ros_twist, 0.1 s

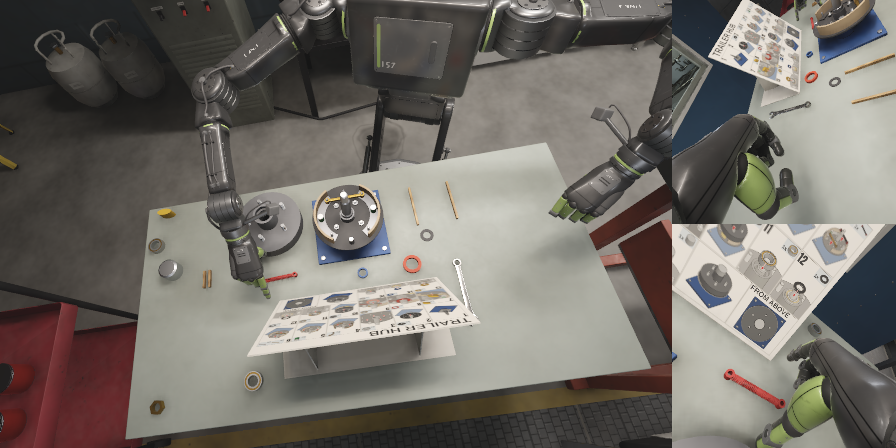R 612 -252 906, 2 6 -100, 89 45 4, 72, tips 15 -12 123, 16 105 124, 6 43 75, -10 40 66, -21 39 60. L 320 403 1016, 0 1 -100, -77 64 0, 8, tips 17 -31 106, 18 -64 107, 6 -43 74, -10 -40 66, -22 -39 60. Base. Camera 763 86 1761, -35 -21 -91, -28 95 -11

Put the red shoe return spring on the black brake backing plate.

right_twist: {linear: {x: 0.000, y: 0.002, z: -0.031}, angular: {x: 0.00, y: 0.00, z: 0.00}}
right_gripper: {position: 0.067}
right_thumb: {thumb_x: -0.007, thumb_y: 0.071, thumb_z: 0.003}
right_index: {index_x: -0.005, index_y: -0.081, index_z: 0.000}
right_middle: {middle_x: 0.000, middle_y: 0.000, middle_z: 0.000}
right_ring: {ring_x: 0.000, ring_y: 0.000, ring_z: 0.000}
right_little: {little_x: 0.000, little_y: 0.000, little_z: 0.000}
left_twist: {linear: {x: 0.000, y: 0.000, z: 0.000}, angular: {x: 0.00, y: 0.00, z: 0.00}}
left_gripper: {position: 0.008}
left_thumb: {thumb_x: 0.000, thumb_y: 0.000, thumb_z: 0.000}
left_index: {index_x: 0.000, index_y: 0.000, index_z: 0.000}
left_middle: {middle_x: 0.000, middle_y: 0.000, middle_z: 0.000}
left_ring: {ring_x: 0.000, ring_y: 0.000, ring_z: 0.000}
left_little: {little_x: 0.000, little_y: 0.000, little_z: 0.000}
cmd_vel: {linear: {x: 0.000, y: 0.000}, angular: {z: 0.00}}
